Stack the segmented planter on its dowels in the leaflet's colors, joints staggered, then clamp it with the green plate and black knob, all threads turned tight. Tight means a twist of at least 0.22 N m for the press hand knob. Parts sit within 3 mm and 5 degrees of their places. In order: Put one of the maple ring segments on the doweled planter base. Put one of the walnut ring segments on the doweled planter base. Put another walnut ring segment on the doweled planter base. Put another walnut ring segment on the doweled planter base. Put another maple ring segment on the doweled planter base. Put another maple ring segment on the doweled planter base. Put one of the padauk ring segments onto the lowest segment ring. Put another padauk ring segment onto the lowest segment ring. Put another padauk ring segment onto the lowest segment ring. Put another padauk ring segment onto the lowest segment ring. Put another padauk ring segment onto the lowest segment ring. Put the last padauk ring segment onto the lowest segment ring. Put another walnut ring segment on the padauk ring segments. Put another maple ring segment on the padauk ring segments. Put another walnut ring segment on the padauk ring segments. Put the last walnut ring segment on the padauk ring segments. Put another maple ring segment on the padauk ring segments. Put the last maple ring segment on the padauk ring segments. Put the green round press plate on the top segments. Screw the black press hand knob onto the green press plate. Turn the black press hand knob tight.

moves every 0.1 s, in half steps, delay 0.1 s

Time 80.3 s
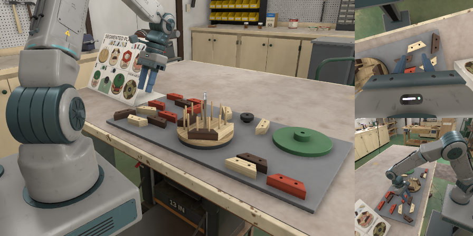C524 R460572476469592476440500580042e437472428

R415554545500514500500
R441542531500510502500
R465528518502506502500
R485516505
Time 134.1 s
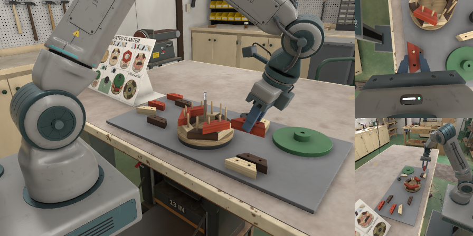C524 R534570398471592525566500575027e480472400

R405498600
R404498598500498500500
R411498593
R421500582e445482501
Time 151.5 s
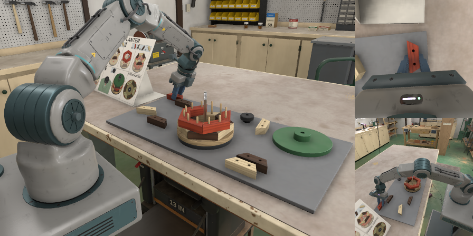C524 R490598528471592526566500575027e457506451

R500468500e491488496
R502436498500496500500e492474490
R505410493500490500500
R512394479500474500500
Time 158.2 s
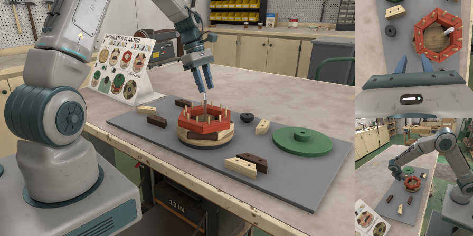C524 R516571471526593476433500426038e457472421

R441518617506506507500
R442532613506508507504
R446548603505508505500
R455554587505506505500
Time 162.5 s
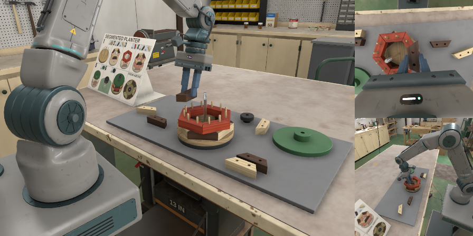C524 R501570454482596480424499565027e455468416

R500506500
R500504500
hold
R500502500
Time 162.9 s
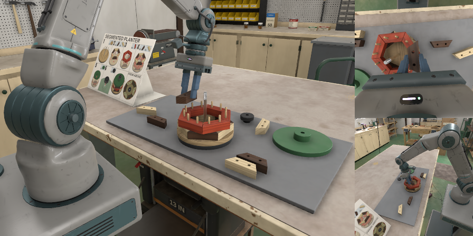C524 R501571453482596479424499565027e455468417

hold
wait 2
R502502498
R503504497500498500500
R502508498
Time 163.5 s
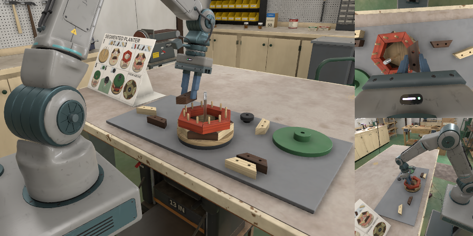C524 R501572453482596479424499565027e455468417

R500510500
R500516500
R500520500
R500526500
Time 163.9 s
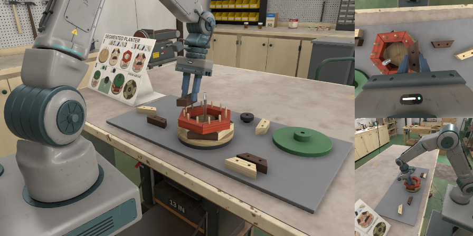C524 R501574453482596479423500564027e456469418

R500526500
R500520500
R500512498
hold
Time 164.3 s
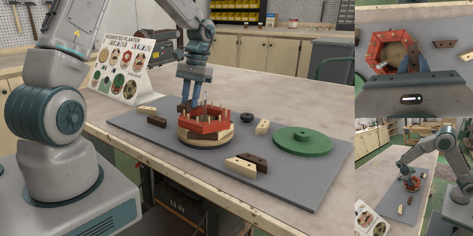C524 R501579453482596479423500564027e457471420

hold
hold
R500500500
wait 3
R500500500500500500511
hold
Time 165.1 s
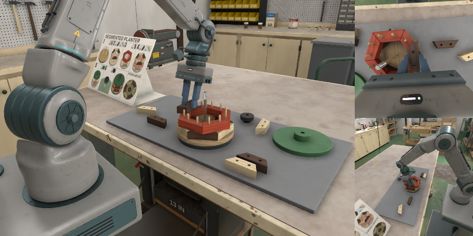C524 R501579453482596479423500564027e457471420

hold
hold
R500494500
R500482500
R500470500500502500500
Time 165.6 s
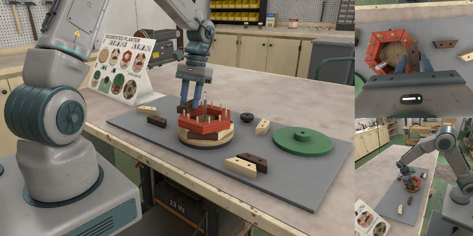C524 R501579453482596479423500564038e457471420

R497464503500504500500
R486468513498512500500
R466484534497530503500
R443496557497552503500
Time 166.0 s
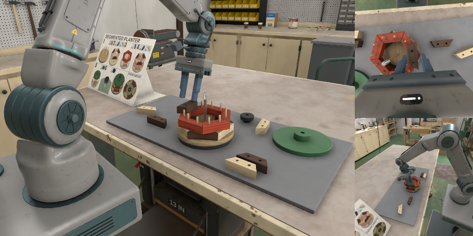C524 R500572454481596480426500567038e455468418

R419502581495572505500
R404504594495586507504
R397512602496594509500
R399526599498594509504
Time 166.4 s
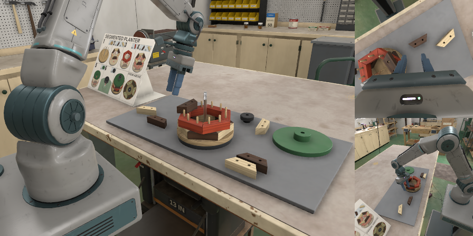C524 R485572470470595489466500594042e451470422

R406544594500586508500e462514531
R421550578502574508500e465516528
R446542554503552505500
R470526531503530503500
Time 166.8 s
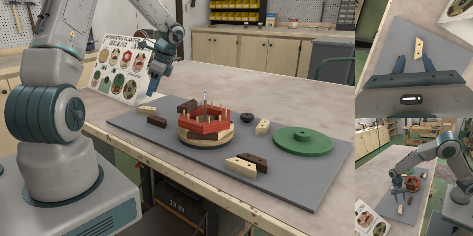C524 R466580490463593509526501596046e443473429

R488514513502514502500
R497510505
hold
hold
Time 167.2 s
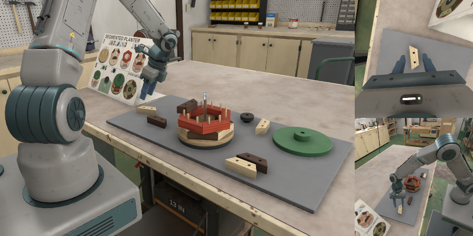C524 R462584494464592515540501592046e442475430

hold
R503514495500498498500
R505530493500496498500
R505544493
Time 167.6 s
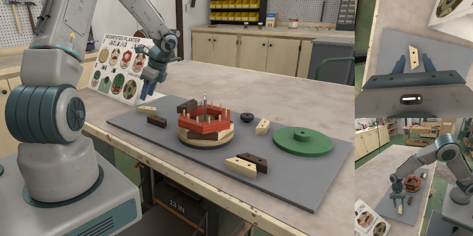C524 R462585494464592515539500592046e442475431

R503550495
R500548498
R500540500502500500500
R502526500
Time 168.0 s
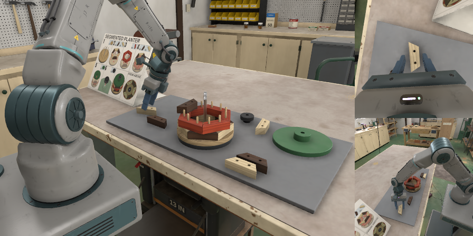C524 R462595493464592514538500592046e445479435

R500514498500500500472
hold
hold
hold
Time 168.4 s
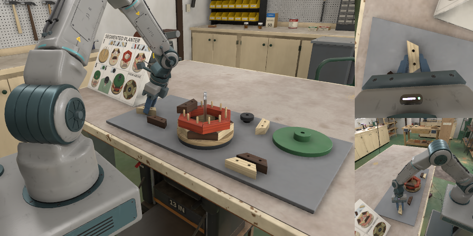C524 R463598493464592515538500592027e446481436

hold
R500492500
R500478500
R500454500
R502436498
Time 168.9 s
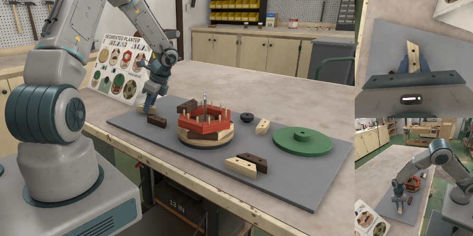C524 R462595493464592515538500592027e445480435

R511420485500506500500
R522416469500514500500
R542418440500526500500
R561428413500538500500e497444417
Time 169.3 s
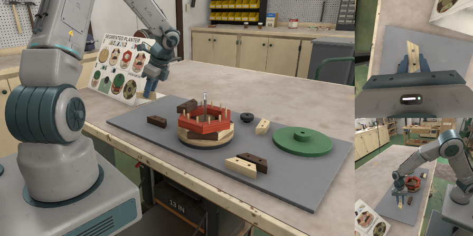C524 R465579488466592518544500590027e443472426

R575450392500548500500
R581472382500552500500
R584488378498554500500
R584496378498554500500
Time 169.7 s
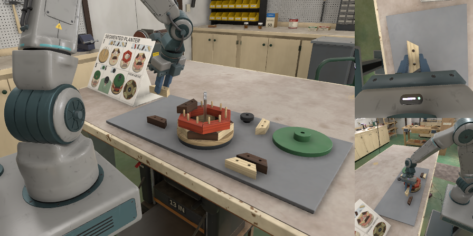C524 R481570465473592529573499569027e443461408

R578500387498550500500
R569500399498544500500
R552502426498532498500
R533502454500522498500
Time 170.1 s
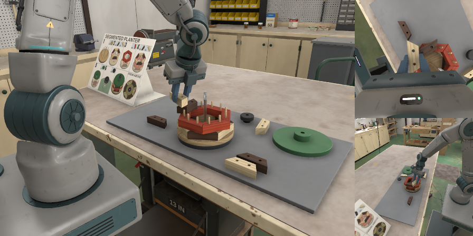C524 R496569442484592536592500540027e446456395

R516506480
R505508495
R500508500
R500506500
